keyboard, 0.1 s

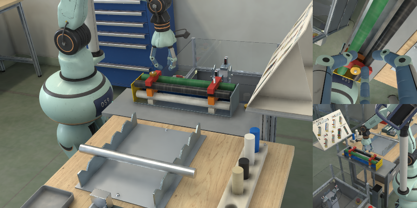R -26 624 1369, 1 100 -1, -43 0 -90, 33, tips 0 -25 146, 21 12 146, -21 12 146. Base. Camera 1687, -5 50 86, 99 11 0

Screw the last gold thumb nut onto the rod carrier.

> d25 r1 s9 k1 q3 l1 x2 thumb 0 -5 3 index 5 4 3 middle -5 2 3
